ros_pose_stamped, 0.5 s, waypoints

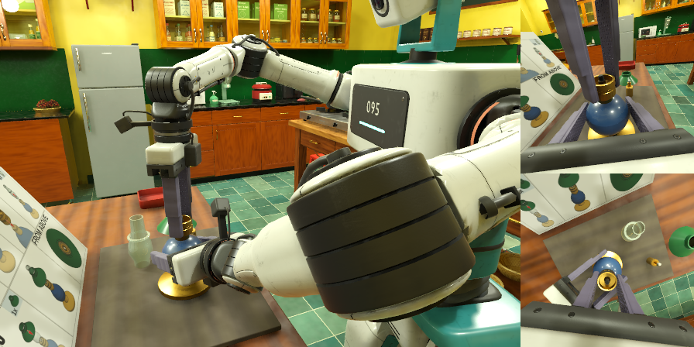R 493 -45 142, 0 0 -100, -27 -96 0, 40. L 503 -63 77, 47 -81 -34, -86 -50 0, 85. Base. Camera 414 558 435, -12 -94 -31, -99 13 -1
right_pose: {position: {x: 0.4928, y: -0.0448, z: 0.1417}, orientation: {x: -0.991, y: 0.137, z: -0.001, w: 0.001}}
right_gripper: {position: 0.0401}
left_pose: {position: {x: 0.5032, y: -0.0627, z: 0.0772}, orientation: {x: 0.711, y: -0.407, z: 0.497, w: 0.287}}
left_gripper: {position: 0.0855}
base: {forward: 0.0000, left: 0.0000, turn_left: 0.000}

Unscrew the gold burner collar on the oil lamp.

right_pose: {position: {x: 0.4928, y: -0.0448, z: 0.1417}, orientation: {x: -0.921, y: -0.390, z: 0.000, w: 0.001}}
right_gripper: {position: 0.0291}
left_pose: {position: {x: 0.5034, y: -0.0631, z: 0.0772}, orientation: {x: 0.711, y: -0.407, z: 0.497, w: 0.287}}
left_gripper: {position: 0.0760}
